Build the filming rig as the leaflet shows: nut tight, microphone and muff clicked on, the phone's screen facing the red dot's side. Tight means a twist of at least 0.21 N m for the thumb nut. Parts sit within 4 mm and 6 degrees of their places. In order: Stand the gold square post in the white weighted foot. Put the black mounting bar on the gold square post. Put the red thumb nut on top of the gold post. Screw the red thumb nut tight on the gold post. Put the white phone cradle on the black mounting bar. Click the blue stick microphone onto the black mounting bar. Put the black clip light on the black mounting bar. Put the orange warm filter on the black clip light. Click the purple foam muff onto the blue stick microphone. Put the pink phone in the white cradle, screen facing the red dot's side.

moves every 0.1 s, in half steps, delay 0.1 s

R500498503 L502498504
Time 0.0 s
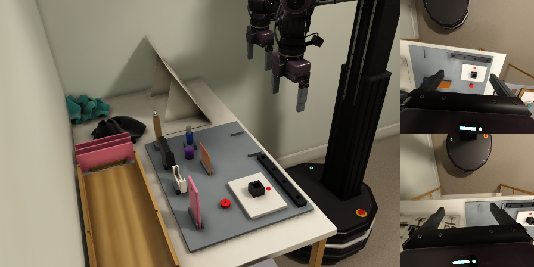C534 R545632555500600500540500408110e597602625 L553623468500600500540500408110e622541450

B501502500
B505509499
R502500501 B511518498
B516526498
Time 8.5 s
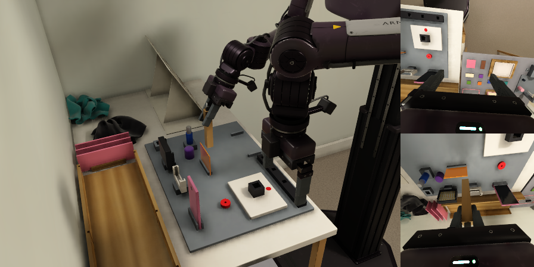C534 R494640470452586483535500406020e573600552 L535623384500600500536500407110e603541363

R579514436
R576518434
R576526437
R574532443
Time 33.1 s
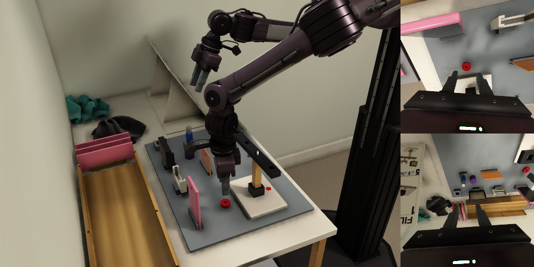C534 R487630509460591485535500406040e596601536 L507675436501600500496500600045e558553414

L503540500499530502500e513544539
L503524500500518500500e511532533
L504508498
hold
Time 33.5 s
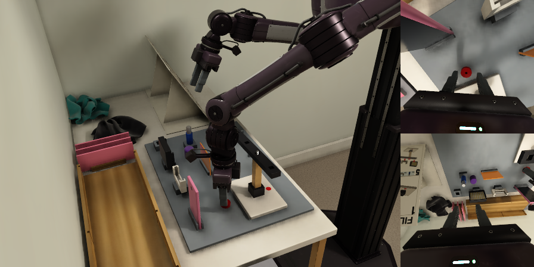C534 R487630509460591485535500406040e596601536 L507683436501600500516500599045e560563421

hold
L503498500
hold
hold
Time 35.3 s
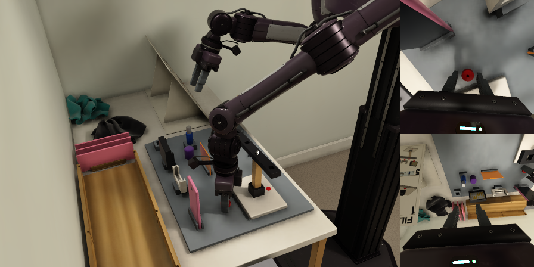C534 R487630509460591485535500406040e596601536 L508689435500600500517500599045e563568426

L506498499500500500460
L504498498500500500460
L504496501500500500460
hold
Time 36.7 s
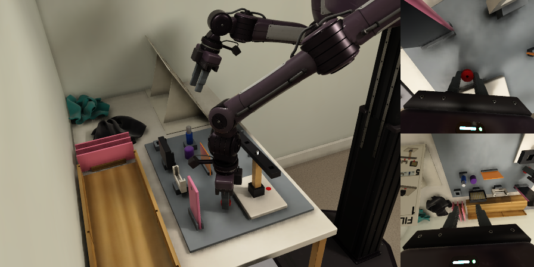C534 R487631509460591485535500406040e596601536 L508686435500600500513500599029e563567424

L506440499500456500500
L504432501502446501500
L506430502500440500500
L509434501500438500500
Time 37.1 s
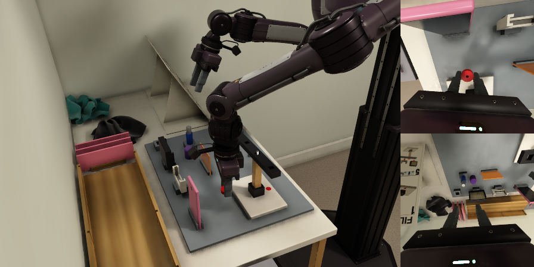C534 R487630509460591485535500406040e596601536 L508673435499600500478500598029e562560409

L510440503500438500500
L514444505500438500500
L514444508500438500500
L517444507498438499500
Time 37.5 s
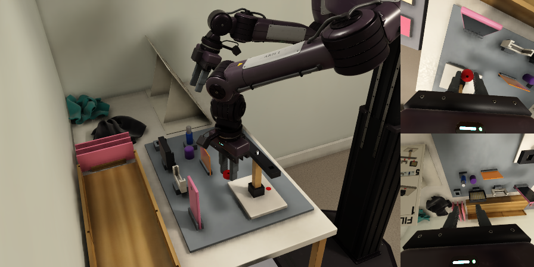C534 R487630509460591485535500406040e596601536 L510660436499600499435500576029e565556400

L520444507498438499500
L524442508500436500500e509488477
L529442508500436500500e501470478
L533446512500438500500e494456481
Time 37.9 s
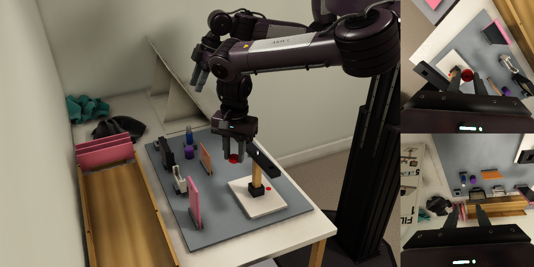C534 R487630509460591485535500406040e596601536 L514649437499600498410500543029e568555394

L539452514498438499500e491450486
L549462518500438497500e495454486
L553472522501440498500e495456489
L552488521500448500500e495464494
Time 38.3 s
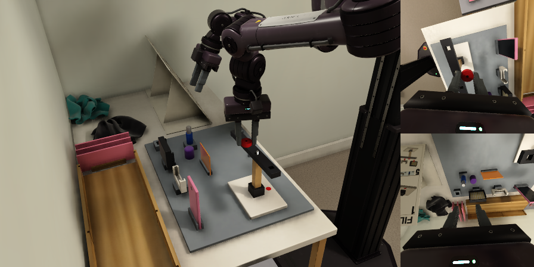C534 R487630509460591485535500406040e596601536 L524637441500600498400500490029e567544389

L546502519500460500500e498488499
L528510513501478498500
L512514504501490498500
L504512501
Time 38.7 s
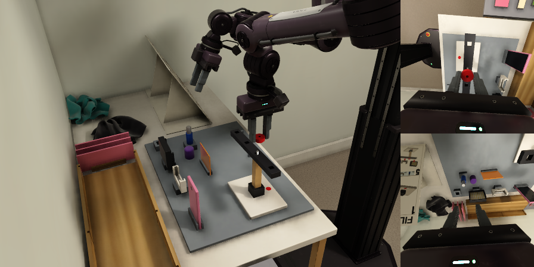C534 R488630509460591485535500406040e596601536 L531638444501600498406500466029e567541388

L503508500
L502504501
L500500503
hold
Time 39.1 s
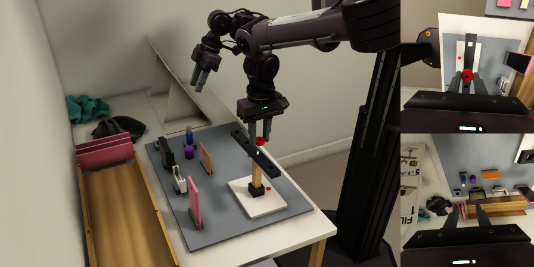C534 R487630509460591485535500406040e596601536 L531640444501600498406501465029e567542389

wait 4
L502500501
hold
L502500501
hold
hold
hold
L499500502
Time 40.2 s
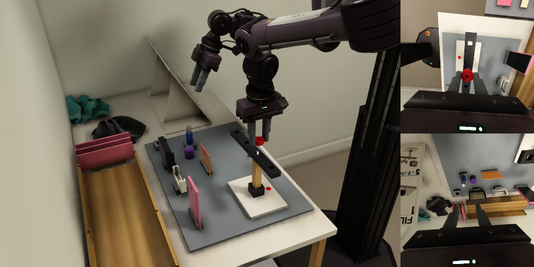C534 R487630509460591485535500406040e596601536 L531640445501600498406501465029e567542389

L498500503
L499504502
L500508500
L503512500
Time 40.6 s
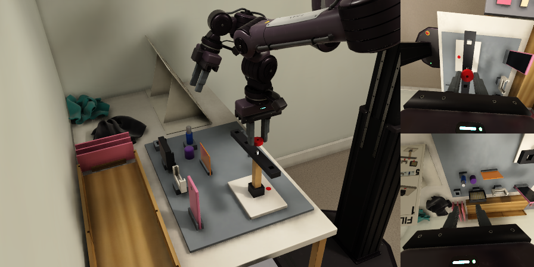C534 R487630509460591485535500406040e596601536 L530641445501600498406501465029e566543390

L504512501499500502500
L503510500
L502510501
L500508503
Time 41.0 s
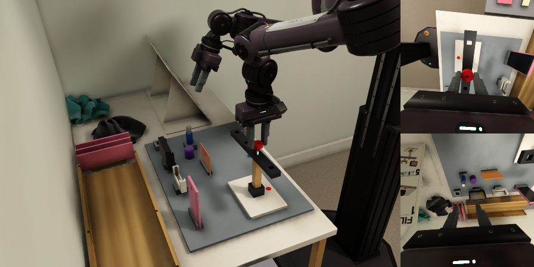C534 R487630509460591485535500406040e596601536 L530644445501600498406500465029e566544390

L500508503
L502506501
L503504500
L504504498
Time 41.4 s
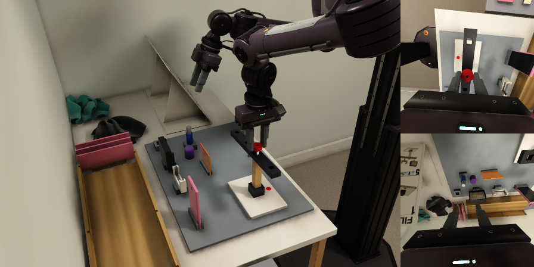C534 R487630509460591485535500406040e596601536 L530646445501600498406500465029e566545391

L503504500
L503504500
L503504500
L503508500
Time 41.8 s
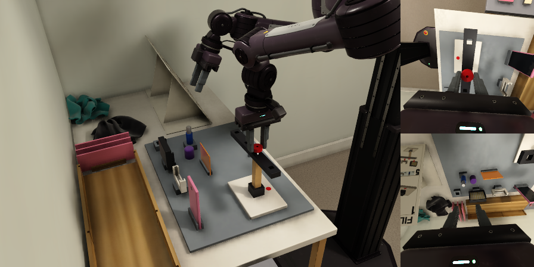C534 R488630509460591485535500406040e596601536 L530647445501600498406500465029e566546391

L503510500
L503506500
L500502500500500500500
hold
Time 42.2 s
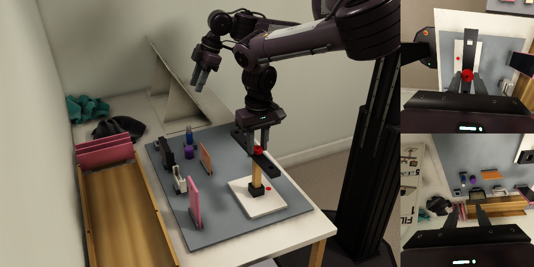C534 R487630509460591485535500406040e596601536 L530648445501600498406500465029e566546391

L502498501
hold
hold
hold
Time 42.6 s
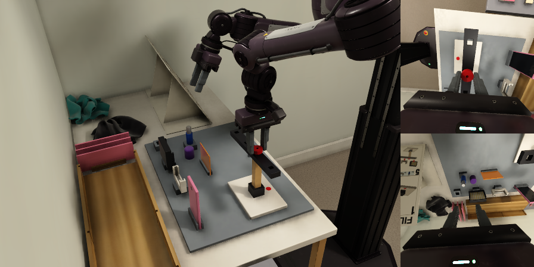C534 R487631509460591485535500406040e596601536 L530648445501600498406500465029e566546391

hold
hold
L502496501500508500500
L502496501500546500500
L502496501501586498500
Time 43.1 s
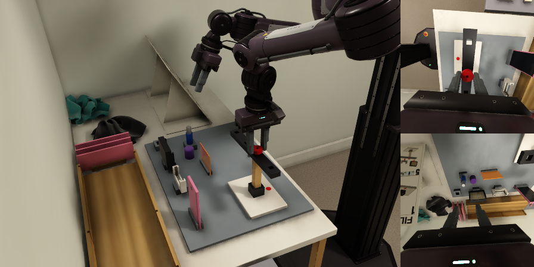C534 R487630509460591485535500406040e596601536 L530648445501600498404500472029e566546391

L502496501501604498500
L502496501501608498500e485466511
L502496501501608498500
L502496501501608498500
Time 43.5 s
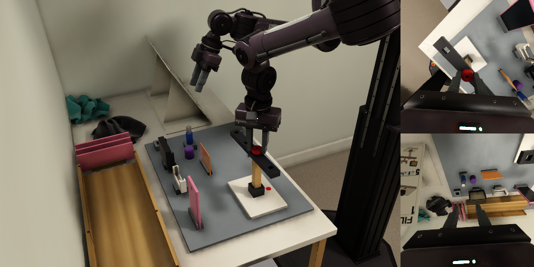C534 R487630509460591485535500406040e596601536 L530648445501600498413502549029e563541393

L500496500501608498500e484464518
L500496500501606498500
L500496500501606498500e489478515
L502496501501608498500e494486508
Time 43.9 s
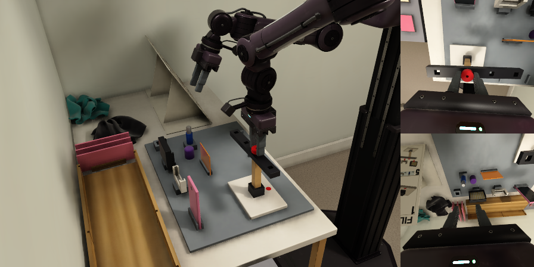C534 R488630509460591485535500406040e596601536 L530648445501600499477502597029e560533396

L502496501500608500500e498494503
L500496503500608500500e500502503
L500496503501608498500e499500502
Re496502499 L502496504501606498500e498498503
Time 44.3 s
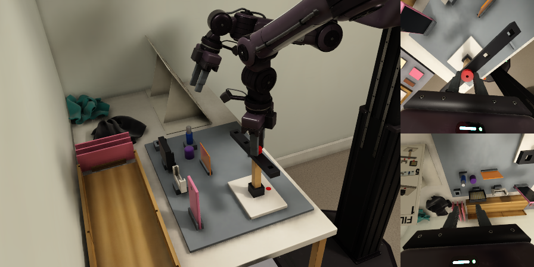C534 R487630508460591485535500406040e596601536 L530648445501600498557501582029e560532397

L502496504501608498500e502502501
L502496504501608498500e501502498
L502496504501608498500e501502498
L502496504501608498500e500500503
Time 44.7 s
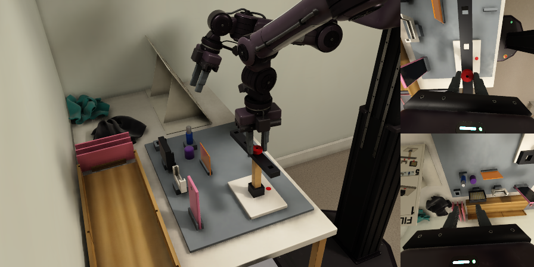C534 R487631508460591485535500406040e596601536 L530648445501600498599499514029e560532397

L503496502502608497500e496494505
Re494502498 L503496502502606497500
L503496502501594498500
L503496502501582498500
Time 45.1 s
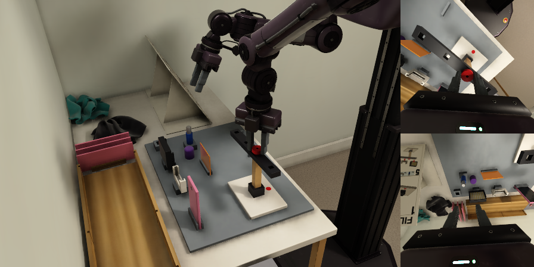C534 R487630509460590485535500406040e596602536 L530648445501600498578498437029e559529398

L503496502501568498500e481452543
L503496502500538500500
hold
hold
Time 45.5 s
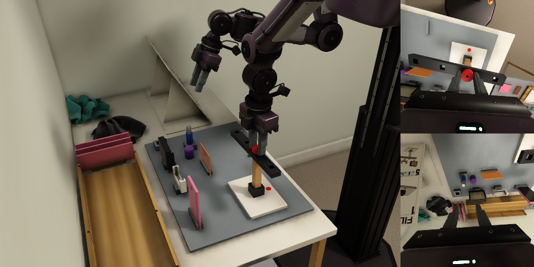C534 R487630509460591485535500406040e596601536 L530648445501600498547498412029e556521405

L502496501500500500500
R503492500 L503498500
hold
hold
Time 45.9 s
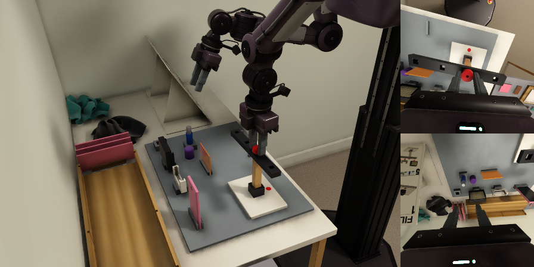C534 R487630509460590485535500406040e596601536 L530648445501600498547498412029e556521405

hold
L503498500500500500514
L503498500500500500508
hold
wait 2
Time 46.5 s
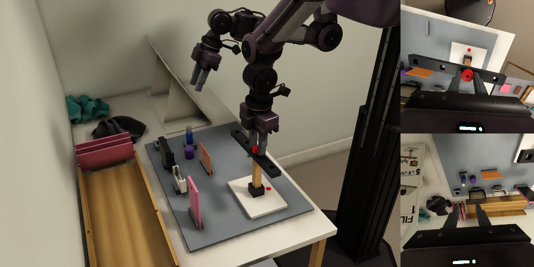C534 R487630509460591485535500406040e596601536 L531648445501600498547498412029e556521405

hold
L503498500500492500500
L501496498500450500500
L501498496499406502500
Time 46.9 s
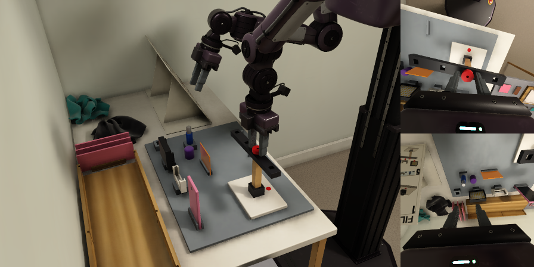C534 R487630509460591485535500406040e596601536 L531648445501600498549498413037e556521405

L502500497499386502500e517550463
L503500500499384502500e520556463
L504500498498384503500
L503498500498384503500
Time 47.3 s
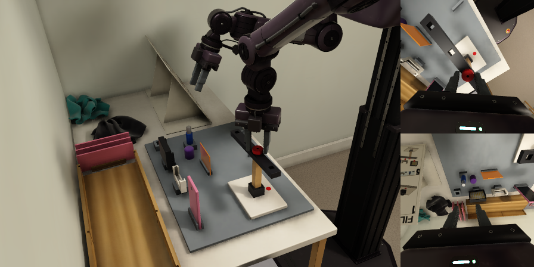C534 R487630509460591485535500406040e596601536 L530648445502600499593498465037e559530397

L502498501499384502500
L504500501499384502500
L503500500498384503500
L503500500498386503500
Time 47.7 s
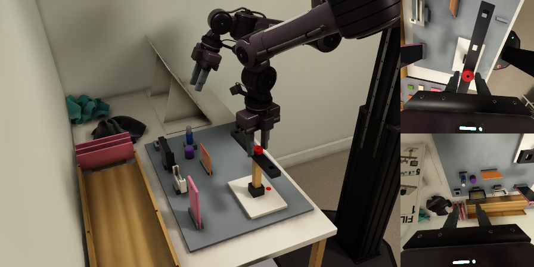C534 R487630509460590485535500406040e595601536 L530648445502600499579500561037e563539393

L503500500499386502500e511522495
L501500498499384502500
L501500498498384503500
L503498500498384503500
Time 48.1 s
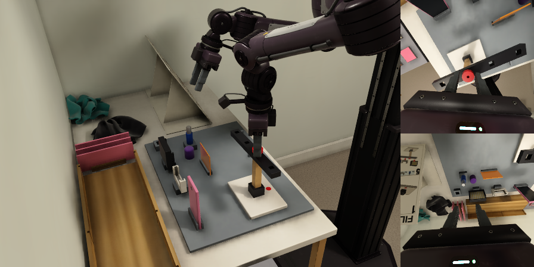C534 R487630509460590485535500406040e596601536 L530648444501600499503501600037e566545391

L502496501498384503500
L503498502499384502500e510522500
L503500502499384502500e504510501
L503498500498384503500e496496502
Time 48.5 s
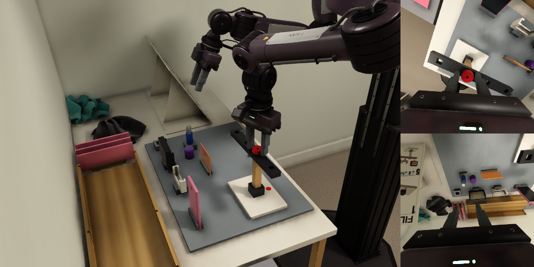C534 R488630509460591485535500406040e596601536 L530648444501600498424502564037e569552390

L502498501498384503500e496494502
L502498501499384502500e499500502
L503498500499384502500e498496503
L501498498499384502500e499500502
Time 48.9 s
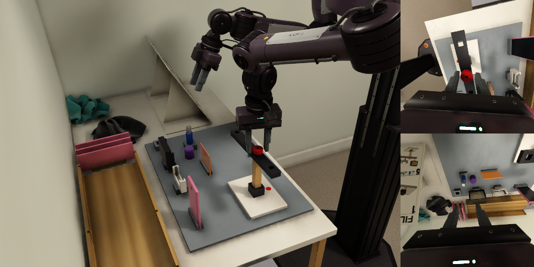C534 R487630509460590485535500406040e596601536 L530647444501600498402501480037e569551390

L500498500499384502500e499498502
L503500500498384503500e500504503
L502498501498386503500e499500502
L502498501499384502500
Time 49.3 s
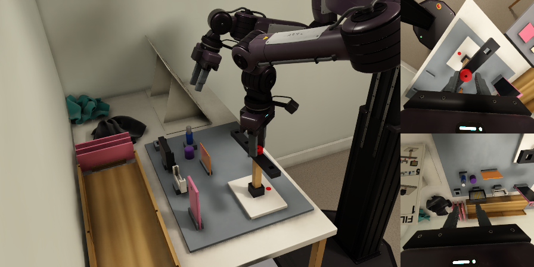C534 R487630509460591485535500406040e596601536 L530647444501600497454498411037e569551390

L502498501499384502500e507516500
L504500501499392502463
L503498500499434502500
L503498500499478502500
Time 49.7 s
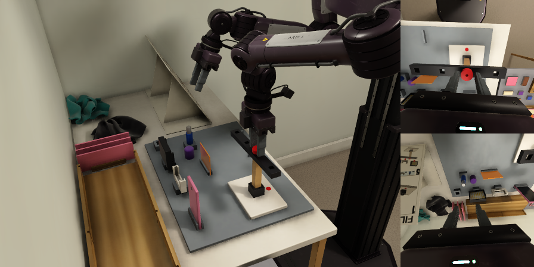C534 R487630509460591485535500406040e596601536 L530647444502600498529497404037e570555390

hold
hold
L502500501
L502500501500508500500
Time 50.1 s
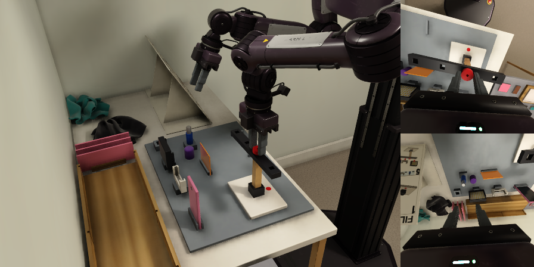C534 R487630509460591485535500406040e596601536 L530647444502600498547497412029e571555390

L503500500501550498500
L503500500501594498500
L503500500501612498500e486472502
L503500500501616498500
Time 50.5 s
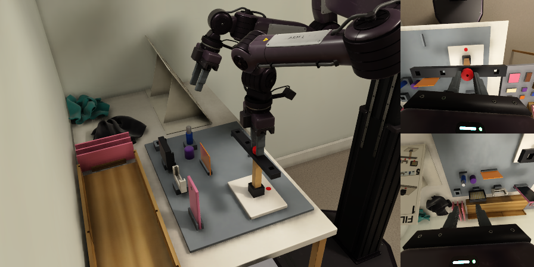C534 R488630509460591485535500406040e596601536 L530647444501600498511497401029e570553390

L503500500502616497500
L503500500502616497500e484468505
L503500500501616498500
L503500500501616498500
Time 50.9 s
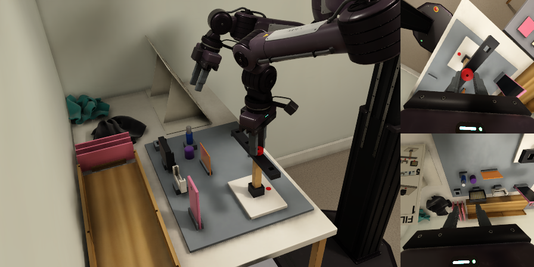C534 R488630509460591485535500406040e596601536 L530647444501600498430499429029e567546391

L503500500500616497500e483468513
L503500500501616496500
L503500500501616496500
L503500500501616498500e484462515
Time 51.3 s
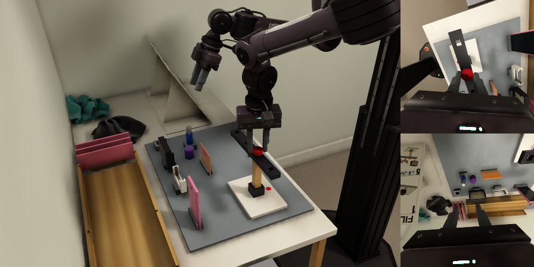C534 R487630509460590485535500406040e596601536 L530647444501600498400501500029e563539393

L503500500501616498500
L503498500501616498500
L503498500500616497500e491480516
L500498500500616497500
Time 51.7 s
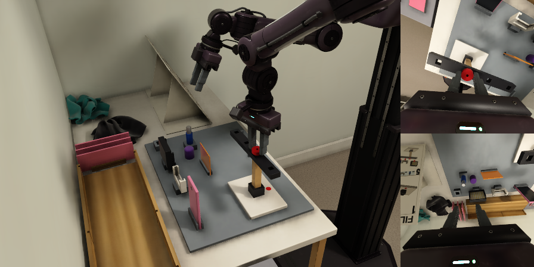C534 R488630509460591485535500406040e596601536 L530647445501600499446502584029e560532396

L500498500501616498500e495490511
L501498498501616498500e500498503
L501498498501616498500e502502501
L500498500501616498500e503504500
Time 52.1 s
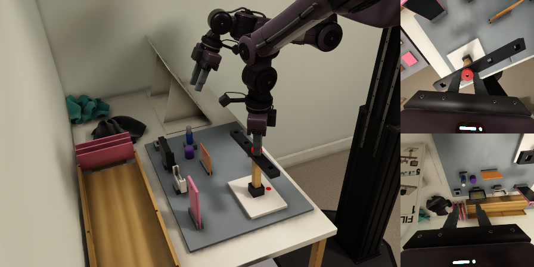C534 R487630509460591485535500406040e596601536 L530647445501600498532501595029e559529398

L500498500501616498500e502502501
L503498500501616498500e502502501
L503498500501616498500e499502502
L503498500501616498500e499496504
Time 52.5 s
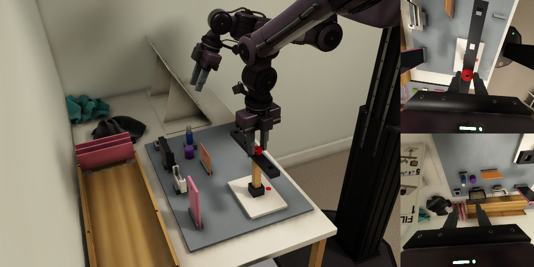C534 R487630509460591485535500406040e596601536 L530648444501600498594500534029e559529398

L504498501501618496500
L504498501501618496500
L504498501500616497500
L503498500500608497500
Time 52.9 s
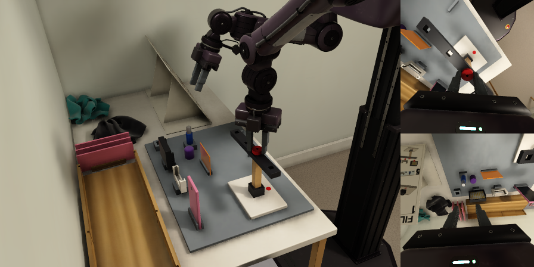C534 R487630509460591485535500406040e596601536 L530648444501600498585498447029e558525401

L504498498500566497500e490476527
hold
L502498497500504500500
hold
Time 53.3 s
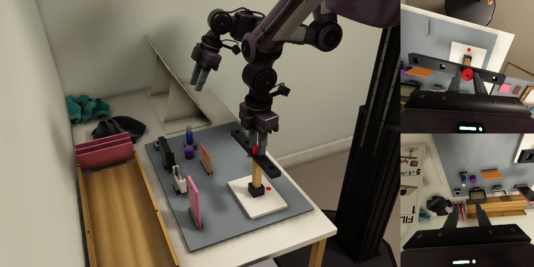C534 R487630509460591485535500406040e596601536 L530648445501600498548498412029e556520405

hold
hold
hold
L504500501
L504502501
